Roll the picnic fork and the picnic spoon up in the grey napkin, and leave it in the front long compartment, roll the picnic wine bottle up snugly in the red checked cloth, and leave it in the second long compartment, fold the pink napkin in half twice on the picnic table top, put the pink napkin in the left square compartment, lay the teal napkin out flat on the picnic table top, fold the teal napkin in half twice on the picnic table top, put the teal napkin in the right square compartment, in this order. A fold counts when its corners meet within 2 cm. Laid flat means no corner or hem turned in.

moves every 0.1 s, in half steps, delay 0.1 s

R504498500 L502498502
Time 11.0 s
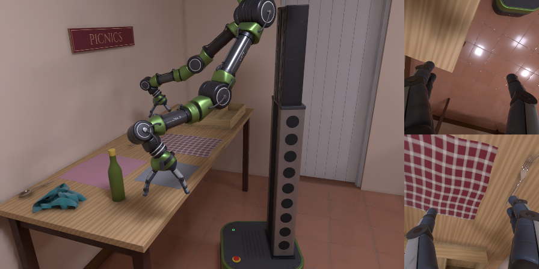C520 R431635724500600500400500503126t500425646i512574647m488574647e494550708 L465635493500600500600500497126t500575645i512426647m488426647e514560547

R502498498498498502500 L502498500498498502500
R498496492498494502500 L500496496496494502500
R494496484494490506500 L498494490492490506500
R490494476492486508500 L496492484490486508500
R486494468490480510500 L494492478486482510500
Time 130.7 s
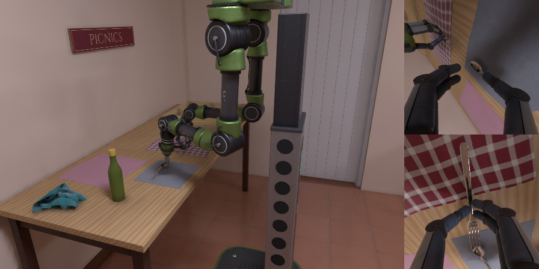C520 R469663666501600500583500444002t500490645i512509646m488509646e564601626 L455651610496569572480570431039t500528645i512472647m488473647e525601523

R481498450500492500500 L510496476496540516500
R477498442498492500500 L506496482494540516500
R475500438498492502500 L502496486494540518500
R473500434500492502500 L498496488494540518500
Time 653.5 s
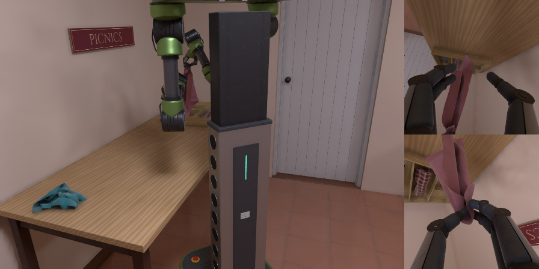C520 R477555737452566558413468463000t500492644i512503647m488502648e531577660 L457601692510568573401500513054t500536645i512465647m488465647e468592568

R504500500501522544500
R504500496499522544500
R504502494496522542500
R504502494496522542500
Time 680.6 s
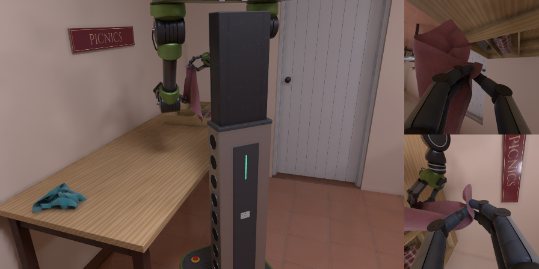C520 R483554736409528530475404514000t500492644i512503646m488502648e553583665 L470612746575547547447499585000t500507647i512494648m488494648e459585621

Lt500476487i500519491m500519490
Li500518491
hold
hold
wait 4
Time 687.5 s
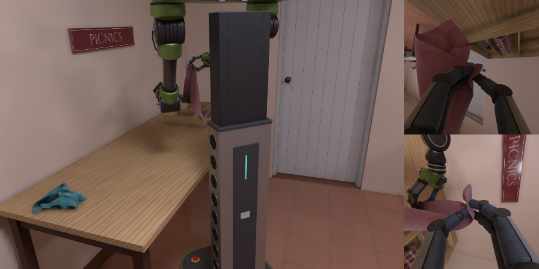C520 R483554736409528530475404514000t500492644i512503646m488502648e553583665 L470612746575547547447499585000t500505646i512496647m488495648e459585621

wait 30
R500498498498500502500 L496496496500500502500
R498500500496502502500 L490496496500498504500
R498502502492504504500 L480494494498498506500
R496504504488506504500 L472492492498498510500
R494506506484506506500 L464490490498498512500
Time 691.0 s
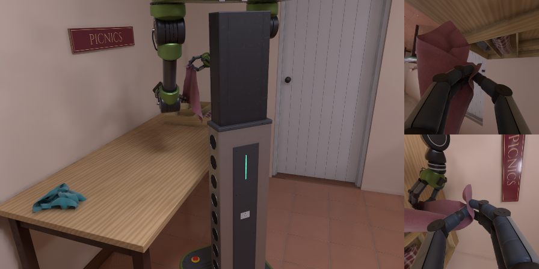C520 R482555737409527530477404517000t500492644i512503646m488502648e553582665 L468612746573549547446499584000t500505646i512496647m488495648e458585620

R492508508480508508500 L460486490498496514500
R490510510476510510500 L454484489496496516500
R488512512474512512500 L448478489496494520500
R488514512474514512500 L444476487496494520500
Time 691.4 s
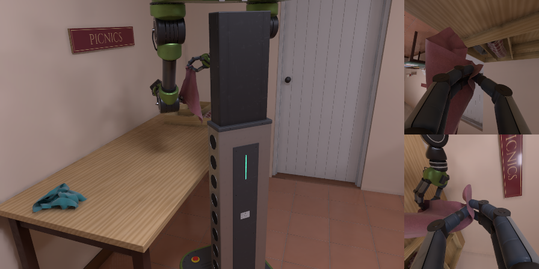C520 R481556738409526531483406529000t500492644i512503646m488502648e553582666 L461610745568555548445495583000t500505646i512496647m488495648e457585620

R488516512472514512500 L442474487496494522500
R488516512472514512500 L442474487494496522500
R488514512470512512500 L440472487494494522500
R486514512468510512500 L440468487494494522500
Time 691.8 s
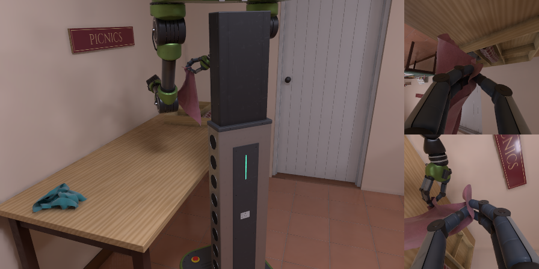C520 R479559741410525535492411545000t500492644i512503646m488502648e554582666 L450606743559564549443491582000t500505646i512496647m488495648e455585620

R486514514464508512500 L438464485494492524500
R486514514462506512500 L438460485494492526500
R488514514460506512500 L438456483494492526500
R488514514460506510500 L442454483492492526500
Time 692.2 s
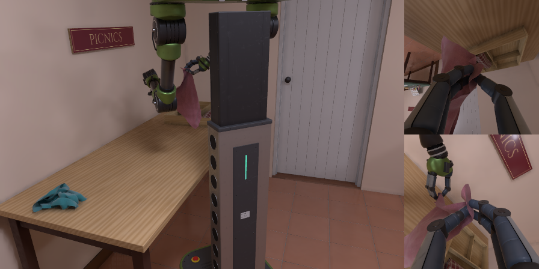C520 R476562744409526534501422562000t500492644i512503646m488502647e553581669 L440601741547573549441485580000t500505646i512496647m488495648e454584621

R488516516460506510500 L444450483492492526500
R488518514460506510500 L446448483492492526500
R488516514462506512500 L448446485492492526500
R488516512462504510500 L452448485492492526500
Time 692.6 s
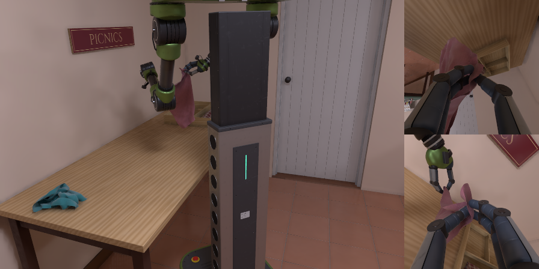C520 R474565747409527531508438578000t500492644i512503646m488502648e553579672 L430593738534581547440479578000t500505646i512496647m488495648e452583624

R490514512462504508500 L454448487492492524500
R490514512462504506500 L456448487492492522500
R490512512464506504500 L458450484492492522500
R490512512464506504500 L460450484490492522500
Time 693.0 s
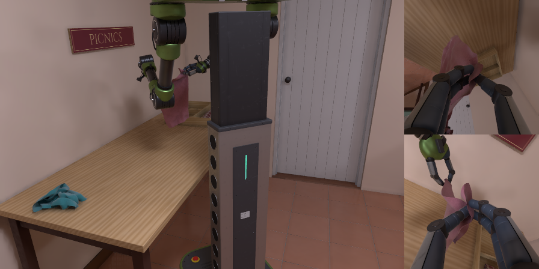C520 R472567749408529527513457590000t500492644i512503646m488502648e552577675 L422585736520587545440475576000t500505646i512496647m488495648e450580627

R490512512464506504500 L464450484490492520500
R490512512466504504500 L468454486492492518500
R492512510470504502500 L474458488492494518500
R494510508474504502500 L478464490494494516500
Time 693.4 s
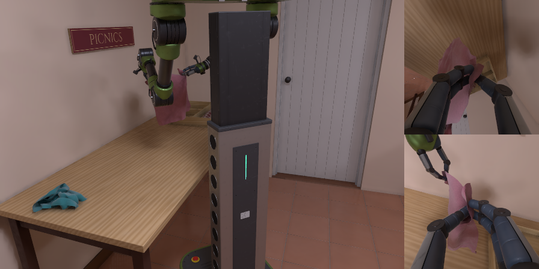C520 R470570751408532523516477596000t500492644i512503646m488502648e552574678 L415577734508591541440471574000t500505646i512496647m488494648e449578631

R496506506478504502500 L484468490494494514500
R498504504482504502500 L486472492496496510500
R500502502486502502500 L490478494496496508500
hold
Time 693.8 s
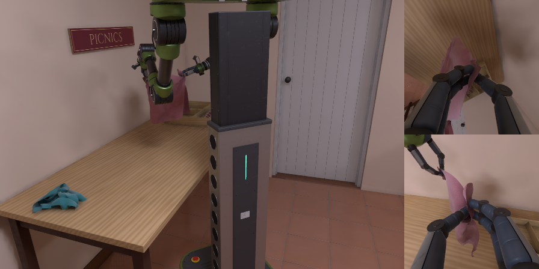C520 R469571753408534521519489598000t500492644i512503647m488502647e551573679 L412572733500592539440469574000t500505646i512496647m488494648e449576633

hold
hold
L498498496
hold
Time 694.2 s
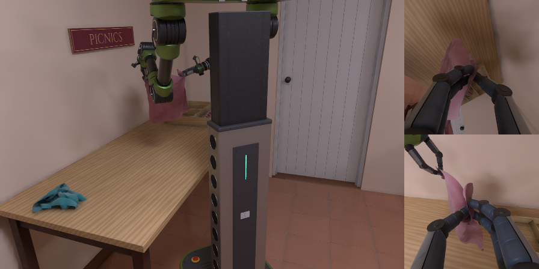C520 R468571753408534520519492598000t500492644i512503647m488502647e551573680 L412571733498593538440469574000t500505646i512496647m488494648e449576634

hold
hold
hold
hold
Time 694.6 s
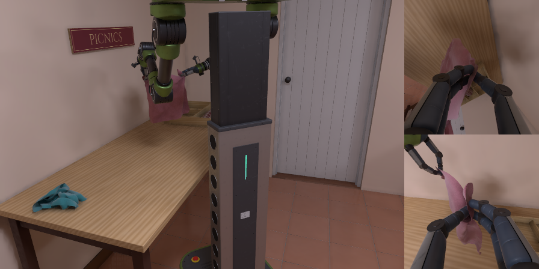C520 R468571753408534520519492598000t500492644i512503647m488501647e551573680 L412571733498593538440469574000t500505646i512496647m488494648e449576634

hold
hold
hold
hold
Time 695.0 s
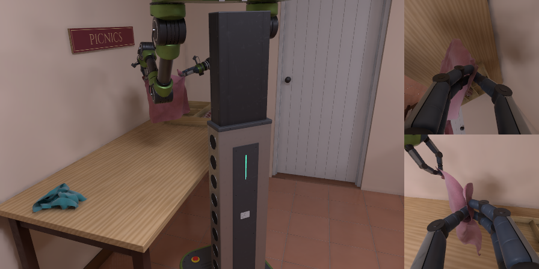C520 R468571753408534520519492598000t500492644i512503647m488501647e551573680 L412571733498593538440469574000t500505646i512496647m488494648e449576634

hold
hold
hold
hold
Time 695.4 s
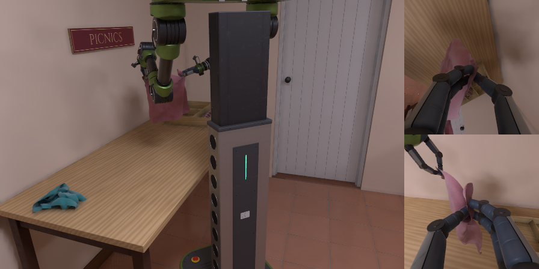C520 R468571753408534520519492598000t500492644i512503647m488501647e551573680 L412571733498593538440469574000t500505646i512496647m488494648e449576634

hold
R498506502 L496504500
R492512506 L492510502502500500500
R486520510502500498500 L486520506
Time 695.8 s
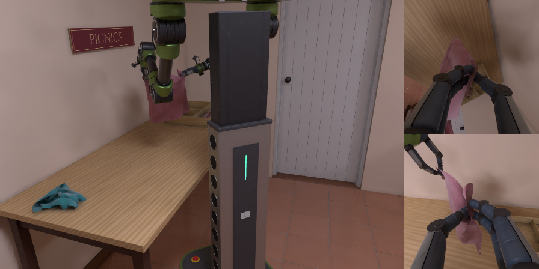C520 R468572753408534520519492598000t500492644i512503647m488501647e551573680 L411572733498593538440469574000t500505646i512496647m488494648e449576634

R480526512504500498500 L484526508504500500500
R478536512504498498500 L482536508
R478546512506498498500 L484544504504500498500
R482552508506498498500 L488552502504500498500
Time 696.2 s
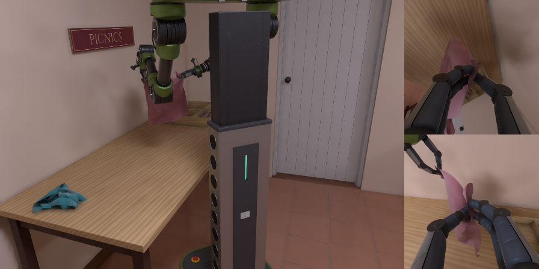C520 R464577756408534520518491598000t500492644i512503647m488502647e549571682 L409576735498592539440468573000t500505646i512496647m488494648e448577632

R488556502508498496500 L494560498504500498500
R498558486512496494500 L502562486504500500500
R506560470516494492500 L508562470
R511560452518492490500 L513562454
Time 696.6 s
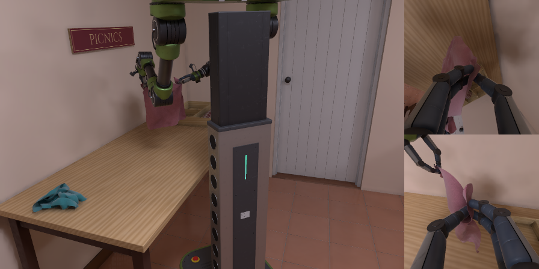C520 R462587756409535521516486598000t500492644i512503647m488502647e549572680 L408586734499591541440467573000t500505646i512496647m488494648e450581626

R513560442518492490500 L517560444
R517560438518492490500 L519560440
R519560438516492490500 L519562438
R523558442514492490500 L519560440500500502500
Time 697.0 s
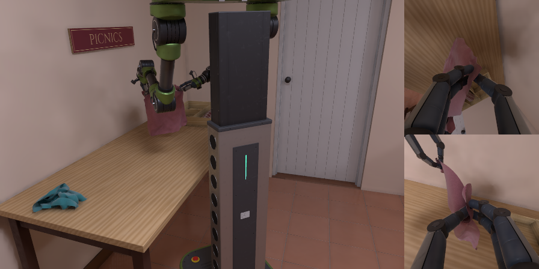C520 R464597747410538520511475596000t500492644i512503647m488502647e551578671 L411596726499591541440466572000t500505646i512496647m488494648e454587615

R523556444514490490500 L521560442
R523556444514490490500 L523558442
R523554442514490488500 L525556440500502502500
R525556440514492488500 L527556440
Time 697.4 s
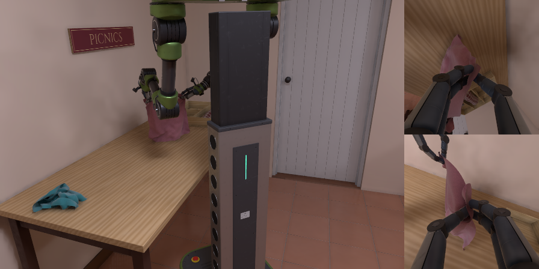C520 R468607738411542519504467594000t500492644i512503647m488502647e554583663 L414607716498591541440466573000t500505646i512496647m488494648e459591604

R525556438514492488500 L527556440
R525558440514492490500 L525556440
R525558440514490490500 L523554442
R525558442514488490500 L521554442498500502500
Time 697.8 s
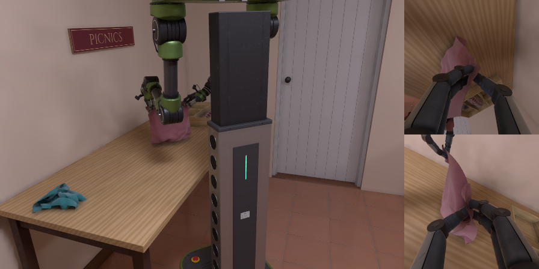C520 R472617728413546518498459591000t500492644i512503647m488502647e557588654 L418616706497591541441465573000t500505646i512496647m488494648e464593592

R525556442512488490500 L519554442
R525556442512488490500 L519556442498502502500
R525556442512486490500 L521556442498502502500
R523556442514486490500 L521558442
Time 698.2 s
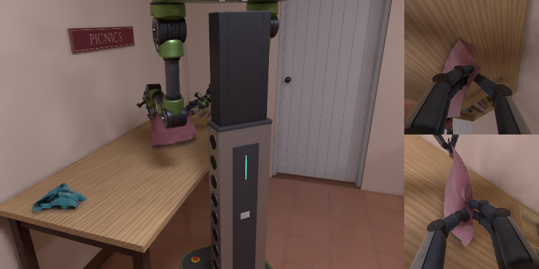C520 R476626718414549516489453588000t500492644i512503647m488502647e560590646 L422626697497591540442465574000t500505646i512496647m488494648e469594582

R523556444514486490500 L523558442496500502500
R525556444512486490500 L523558442
R527556444512486490500 L525556442496500502500
R527554444512486490500 L525556442
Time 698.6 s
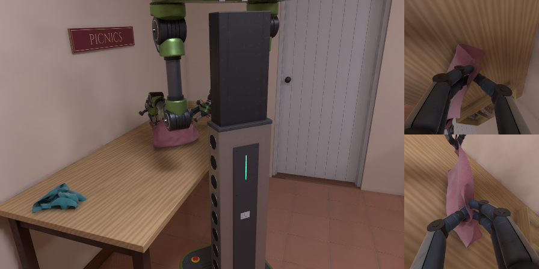C520 R479636709416553513480447583000t500492644i512503647m488502647e563592639 L426636688496592539442466574000t500505646i512496647m488494648e473593572

R527552444514486490500 L523556442496502502500
R525552444514486490500 L523558442496502502500
R525552442514486490500 L523558442494502502500
R527554442514486490500 L523560442494502500500
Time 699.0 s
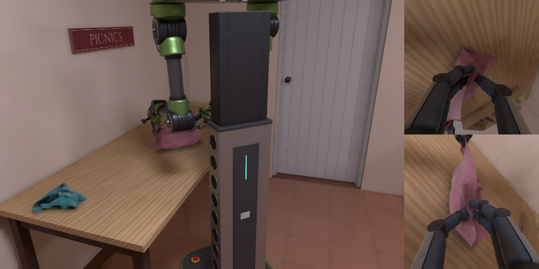C520 R483645699418556510470443576000t500492644i512503647m488502647e566593632 L430645678495593537443467576000t500505646i512496647m488494648e476592564

R529552442514486490500 L523560442494502500500
R527548444514484490500 L523558442494500500500
R525546446514484492500 L521556442492500502500
R523544448514484492500 L521550446492500502500
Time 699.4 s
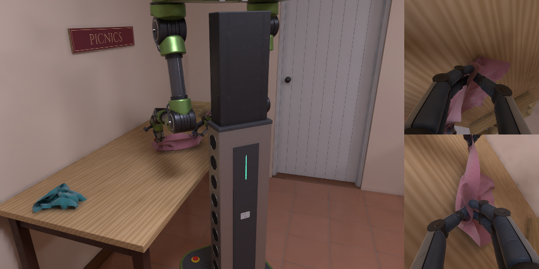C520 R487654690420560508461439569000t500492644i512503647m488502647e570594625 L433655669495594533444470577000t500505646i512496647m488494648e479590558

R521540452512486492500 L519544450492502502500
R520534458510490492500 L517536456494500500500
R518528466508492492500 L516530464494500500500
R514524472506494494500 L512522472
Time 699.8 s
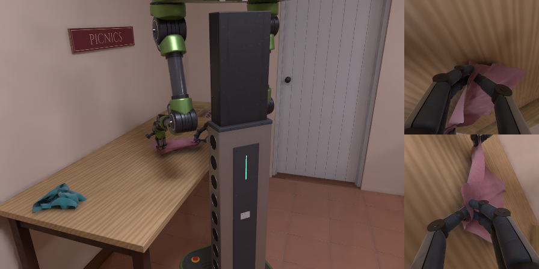C520 R490660682422562506454436562000t500492644i512503647m488502648e573594620 L437662661495595530445473579000t500505646i512496647m488494648e480588553

R512518480504494494500 L508516478496500500500
hold
R506504494
L500500498
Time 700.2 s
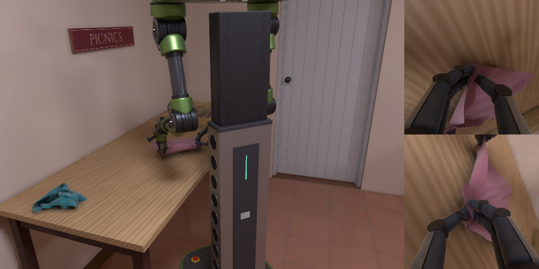C520 R491663679423564505450436559000t500492644i512503647m488502648e574593619 L438665657495596528445474579000t500505646i512496647m488494648e480588552

hold
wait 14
R500498498500500500500
hold
hold
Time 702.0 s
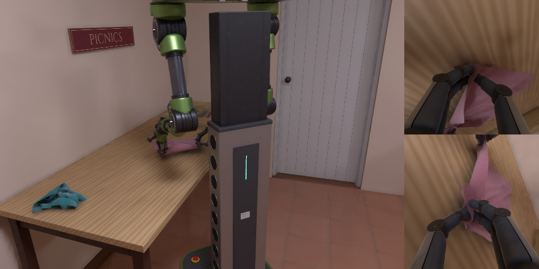C520 R491664678423564505450436559000t500492644i512503647m488502648e574593619 L438665657495596528445474579000t500505646i512496647m488494648e480588552

R502500500
hold
Rt500512493i500490494m500488493
Rt500497499i500506499m500506499
Rt500482501i500516500m500522500
Rt500478502i500522501m500526500
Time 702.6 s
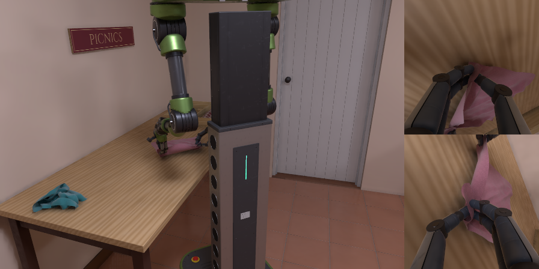C520 R491664678423564505450436559002t500489644i512508646m488507647e574593619 L438665657495596527445474579000t500505646i512496647m488494648e480588552

Rt500478502i500524501m500524500
Rt500488500
R500498500
Ri500503500
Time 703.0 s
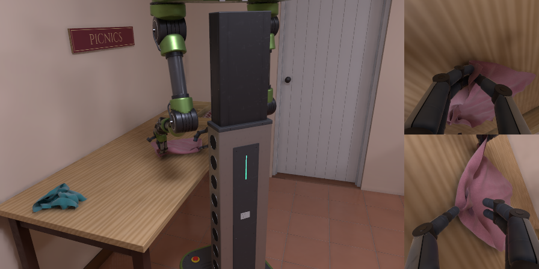C520 R492664679424564505450436559045t500468645i512530647m488530647e574593619 L438665657495596528444474579000t500505646i512496647m488494648e480588552

hold
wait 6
R502498498
R504496498
R506494498502500498500
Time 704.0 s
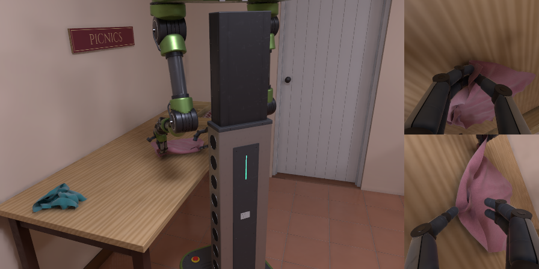C520 R492663679423564505450436559047t500468645i512531647m488531647e574593619 L438665657495596528444474579000t500505646i512496647m488494648e480588552

R516488498
R530482498502498496500
R542476498502498496500
R550470499502498496500
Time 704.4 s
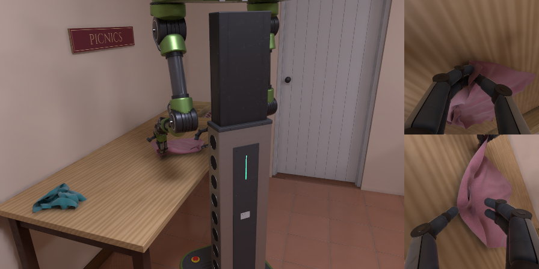C520 R496661679425566505449437558047t500468645i512531647m488531647e576593617 L438665657495596528444474579000t500505646i512496647m488494648e480588552

R550468503504496494500
R544468509508494490500
R536468512512490484500
R530466516518486480500
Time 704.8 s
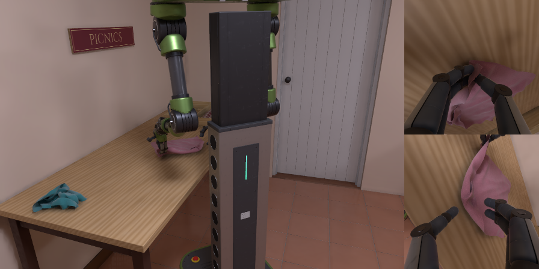C520 R503656680428569505444437554047t500468645i512531647m488531647e577593613 L438665657495596528444474579000t500505646i512496647m488494648e480588552

R526464518520484476500
R524462520522484474500
R522462522522482474500
R522462522522482474500
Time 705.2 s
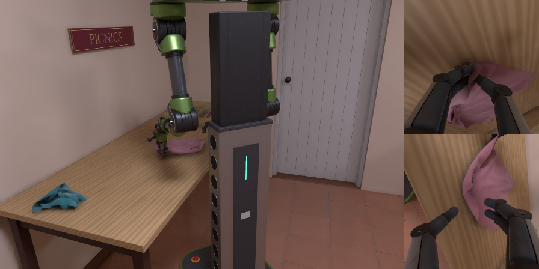C520 R508650683438578507430441540047t500468645i512531647m488531647e577593614 L438665657495596528444474579000t500505646i512496647m488494648e480588552

R520464522522482474500
R520466522522484474500
R516470520522482474500
R512474520520482474500
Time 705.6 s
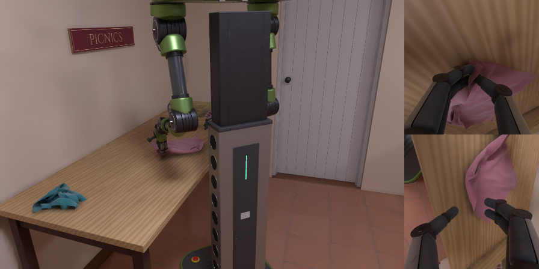C520 R511645687449585512418448526047t500468645i512531647m488531647e577593616 L438665657495596528444474579000t500505646i512496647m488494648e480588552

R508478518518478474500
R506480516514476476500
R504482514512474476500
R504482514512474476500
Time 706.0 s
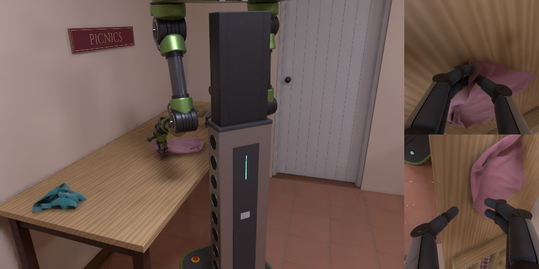C520 R513641690460591513409459510047t500468645i512531647m488531647e575593619 L438665657495596528444474579000t500505646i512496647m488494648e480588552

R504484514510474476500
R504486512510472476500
R504488510510474478500
R502490508510476480500
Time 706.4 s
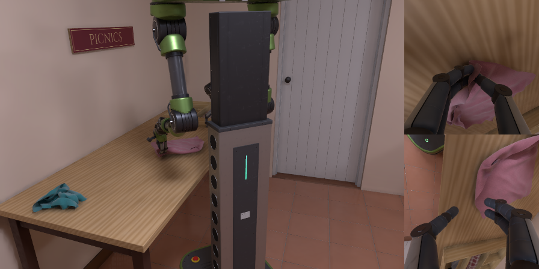C520 R514639692471595513404472493047t500468645i512531647m488531647e572594623 L438665657495596528444474579000t500505646i512496647m488494648e480588552

R502492506508478482500
R502492504508480484500
R502494502506484488500
R502496502506488490500
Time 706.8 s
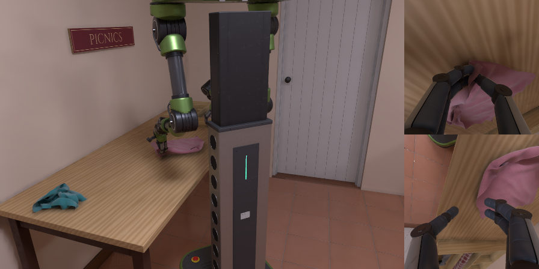C520 R514638693479597514404482481047t500468645i512531647m488531647e571594624 L438665657495596528444474579000t500505646i512496647m488494648e480588552

R500498500
hold
hold
hold
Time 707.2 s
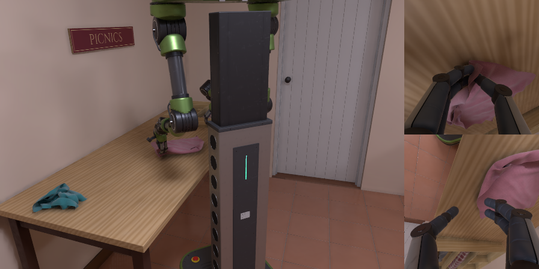C520 R514638694481597515404484478047t500468645i512531647m488531647e571594624 L438665657495596528444474579000t500505646i512496647m488494648e480588552

hold
hold
R500500500
hold
hold
R502500500
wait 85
R496500496502502500500t500504501i500495500m500495500
R492500496504506502500
